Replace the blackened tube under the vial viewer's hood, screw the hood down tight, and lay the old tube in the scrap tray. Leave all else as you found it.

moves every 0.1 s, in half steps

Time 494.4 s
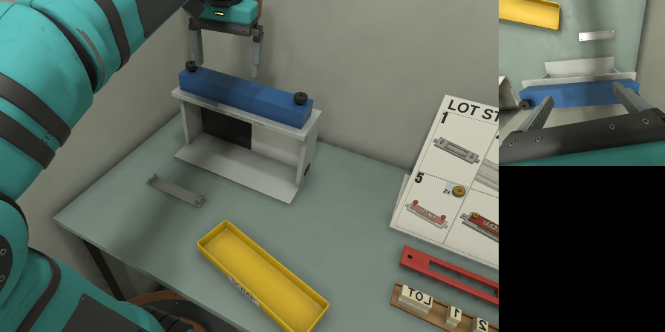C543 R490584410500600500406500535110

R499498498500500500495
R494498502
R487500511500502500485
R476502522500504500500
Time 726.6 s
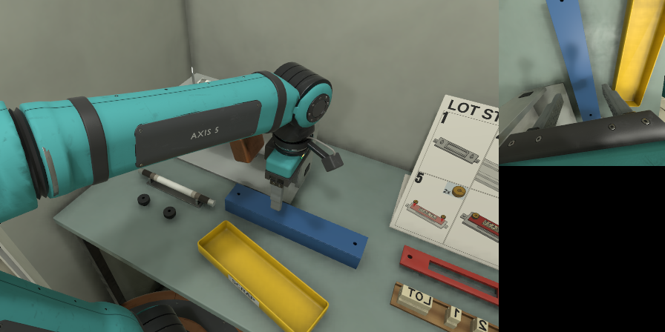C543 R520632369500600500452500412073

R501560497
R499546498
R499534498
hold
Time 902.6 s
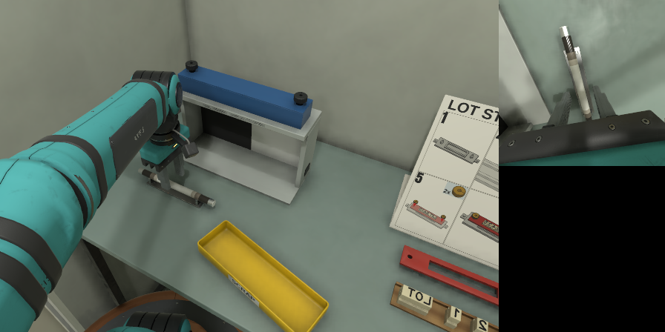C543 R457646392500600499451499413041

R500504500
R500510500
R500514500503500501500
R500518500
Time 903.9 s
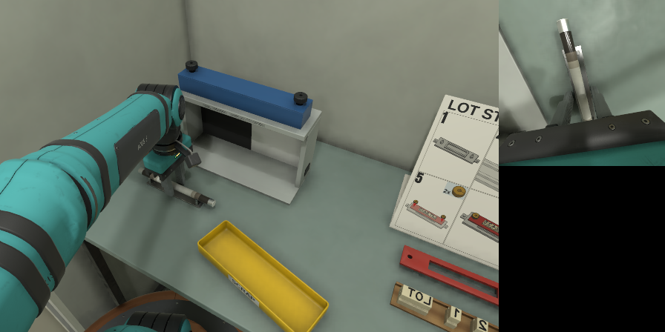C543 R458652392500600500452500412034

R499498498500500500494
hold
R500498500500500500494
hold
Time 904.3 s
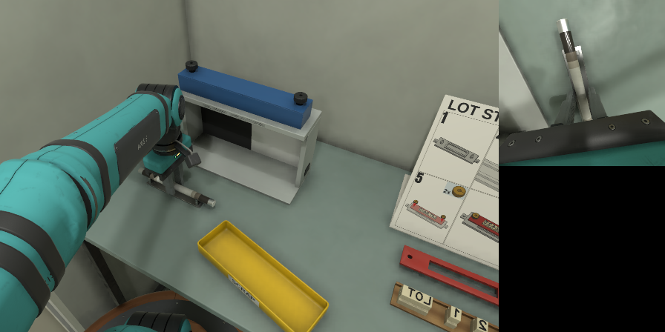C543 R458652392500600500452500412025

R500500500500500500494
hold
R499500498500500500494
R499498498
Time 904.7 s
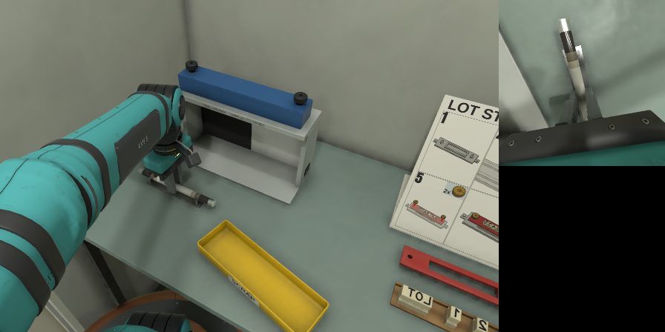C543 R458652392500600500452500412015

R499498498500500500495
hold
R499498498502500499495
R499498498502500499504
hold
R500498500500500500500
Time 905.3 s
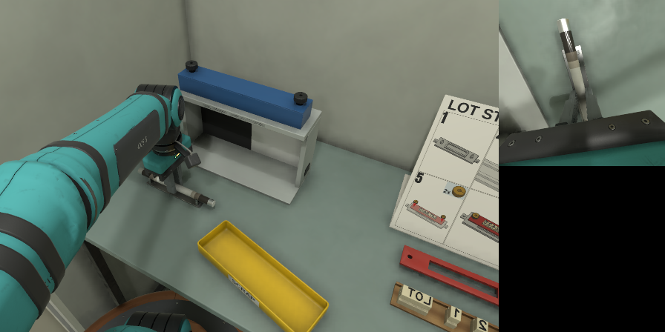C543 R458652392500600501452501412015

hold
hold
hold
R499490498
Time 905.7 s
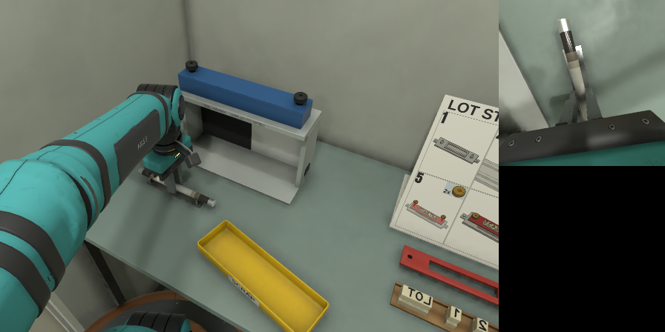C543 R458652392500600501452501412015

R499482498
R499468498
R500458500
R501446497
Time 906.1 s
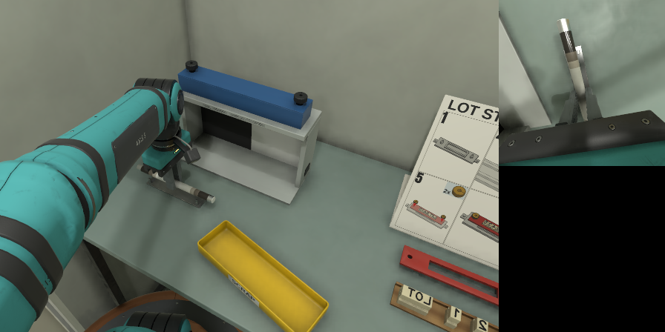C543 R458648392500600501452501412015

R503442494
R515444481500502500500
R528456464500504500500
R544472447500508500500
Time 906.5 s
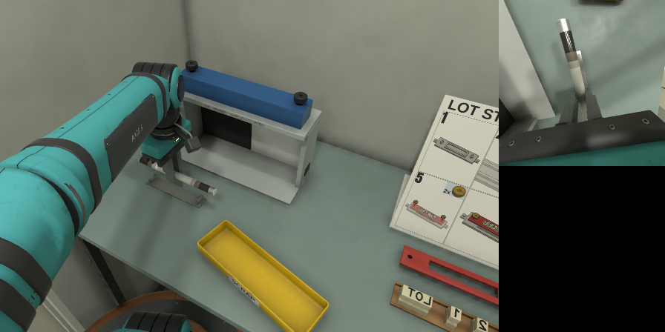C543 R460640390500600501452500412015

R553484434500510500500
R560494427499510498500
R563496426499510498500
R564498424499510498500
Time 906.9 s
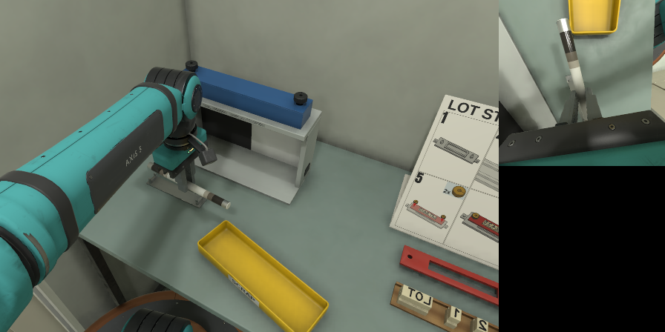C543 R469638379499600501447501415015

R564496425499510498500
R564496426499510498500
R564498426498510497500
R564500427498510497500
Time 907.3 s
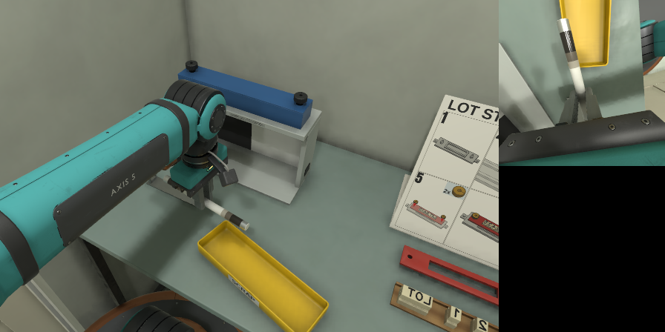C543 R479637367499600501442501418015

R564500428498510497500
R564498429499510498500
R562498429499510498500
R562498430497510500500
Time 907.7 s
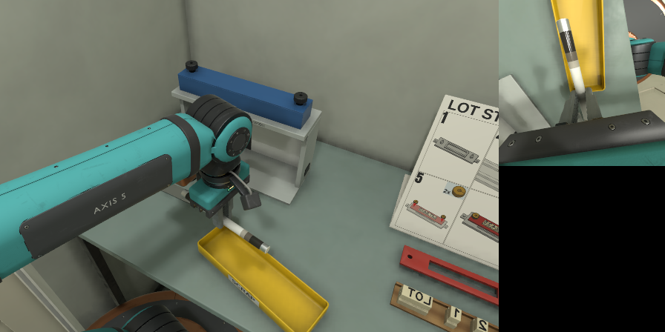C543 R490637355499600502438501422015

R564498429496510498500
R566500428496510498500
R565500428497510497500
R557508435499508498500
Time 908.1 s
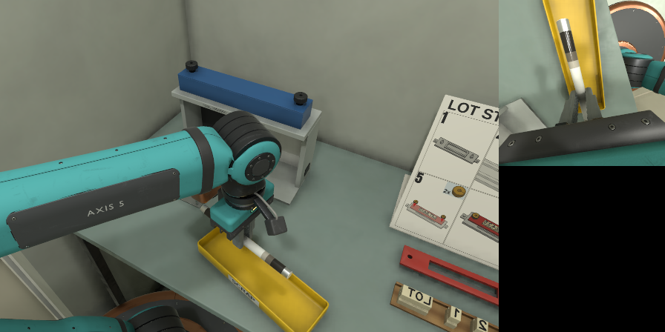C543 R500637343500600501434501425015

R546516446497508500500
R531526463
R519534479
R510536490
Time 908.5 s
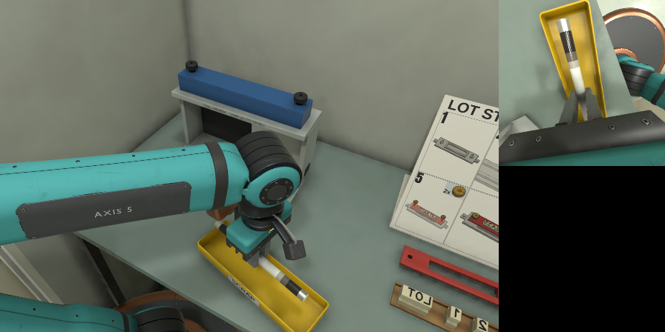C543 R506640336500600501431500428015

R504532496
R503522497
hold
hold
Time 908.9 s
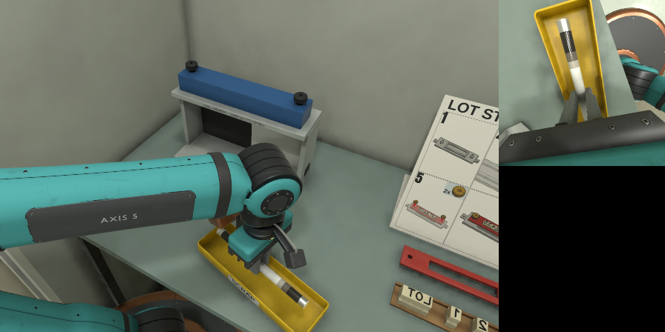C543 R506645336500600500431500428015

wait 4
R503500500
hold
hold
hold
R501506499
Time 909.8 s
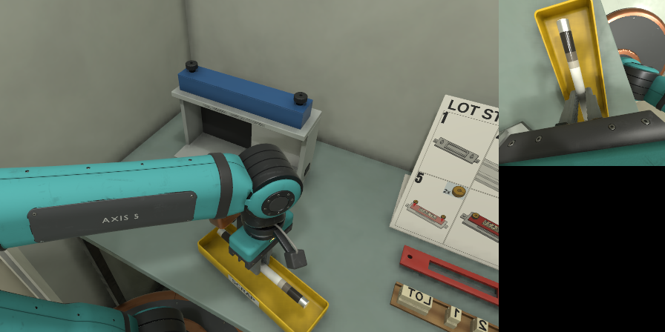C543 R507645336500600500431500428015

R500514500
R500524500
R500530500
R500530500
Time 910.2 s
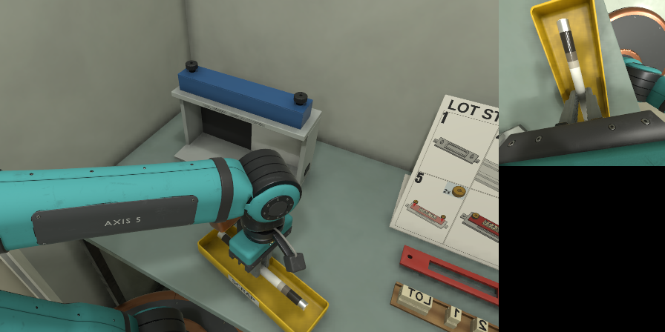C543 R507648336500600500431500428015

R500524500
R501514499501500499500
hold
hold
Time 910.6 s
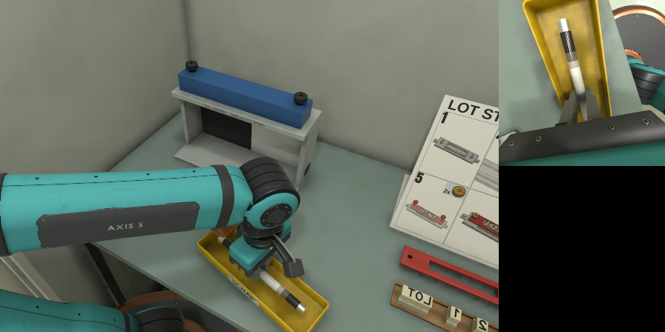C543 R507652336500600501431501428015

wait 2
R500500500
R499502499
hold
R501504499
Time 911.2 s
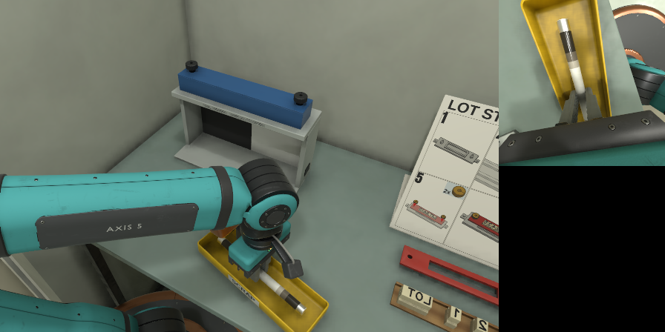C543 R506652336500600501431501428015

R501504499
R503506500
R501506499
R501506499
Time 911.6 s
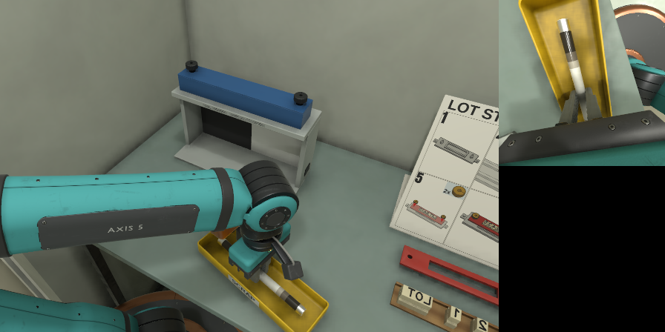C543 R506653336500600501431501428015

R501504499
R501504499
R501504499
R500504500
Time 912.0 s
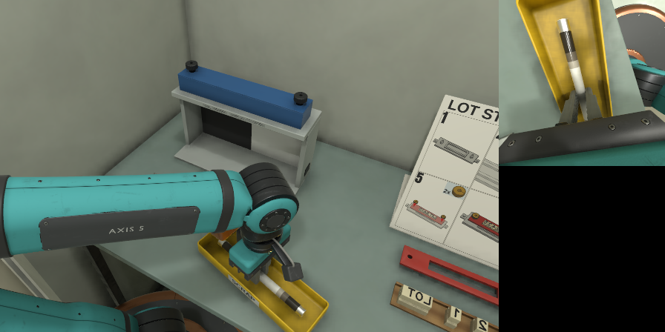C543 R507654336500600501431501428015

R500504500
R500504500
R501498499
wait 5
R500500500500500500515
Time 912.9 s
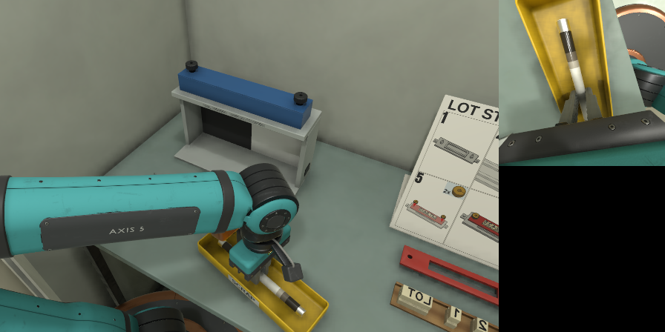C543 R507654336500600501431501428015

hold
hold
hold
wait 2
R501490499
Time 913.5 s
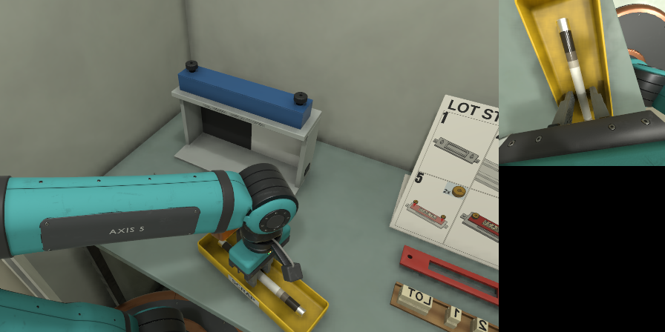C543 R507655336500600501431501428030

R501480499
R501466499
R500456500
R499442501
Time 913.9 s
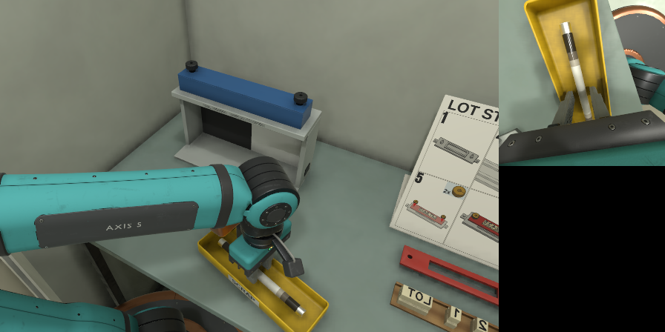C543 R507650336501600501431501428030

R497430506500500500510
R494418514
R491410525500500500510
R487404532
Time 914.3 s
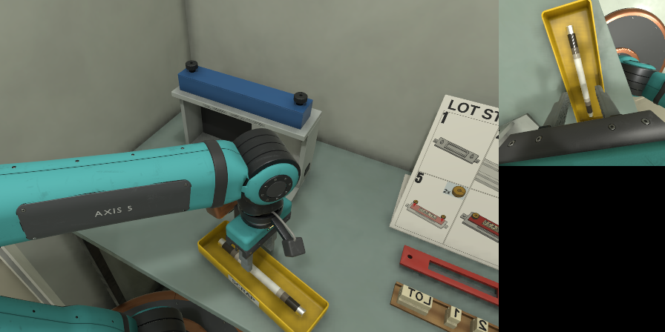C543 R506638338501600500431501428050

R484402538500500503509
R483402541
R483404541501500501509
R485404542
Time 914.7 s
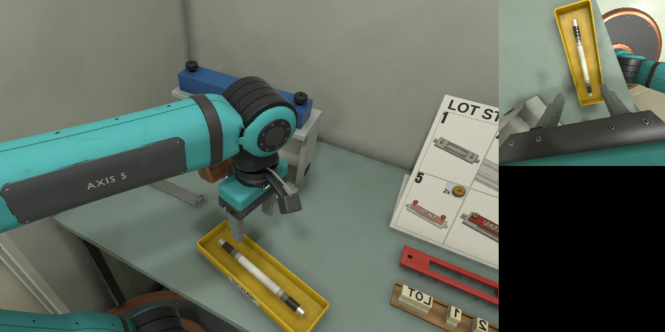C543 R503621345500600500431500428068

R485404542500500500510
R485404542
R483404541501500501509
R483402541501500501500
